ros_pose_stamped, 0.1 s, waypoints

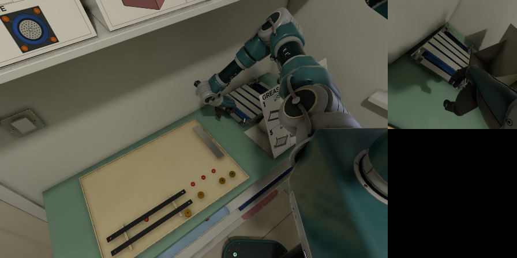R 194 -597 930, 0 0 -100, -81 -58 0, 39, tips 15 20 124, 24 74 125, 6 74 125, -10 40 66, -22 39 59. Base. Camera 259 112 1649, 8 -65 -76, -100 -4 -7
pose: {position: {x: 0.1936, y: -0.5972, z: 0.9298}, orientation: {x: 0.889, y: -0.457, z: -0.002, w: 0.000}}
gripper: {position: 0.0389}
thumb: {thumb_x: 0.0146, thumb_y: 0.0202, thumb_z: 0.1240}
index: {index_x: 0.0238, index_y: 0.0743, index_z: 0.1253}
middle: {middle_x: 0.0063, middle_y: 0.0738, middle_z: 0.1251}
ring: {ring_x: -0.0100, ring_y: 0.0404, ring_z: 0.0657}
little: {little_x: -0.0215, little_y: 0.0393, little_z: 0.0592}
base: {forward: 0.0000, left: 0.0000, turn_left: 0.000}

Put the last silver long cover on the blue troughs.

pose: {position: {x: 0.2191, y: -0.5571, z: 0.9251}, orientation: {x: 0.893, y: -0.449, z: 0.006, w: -0.018}}
thumb: {thumb_x: 0.0147, thumb_y: 0.0204, thumb_z: 0.1241}
index: {index_x: 0.0238, index_y: 0.0744, index_z: 0.1253}
middle: {middle_x: 0.0063, middle_y: 0.0732, middle_z: 0.1250}
ring: {ring_x: -0.0100, ring_y: 0.0405, ring_z: 0.0657}
little: {little_x: -0.0212, little_y: 0.0393, little_z: 0.0586}
base: {forward: 0.0002, left: 0.0003, turn_left: 0.000}
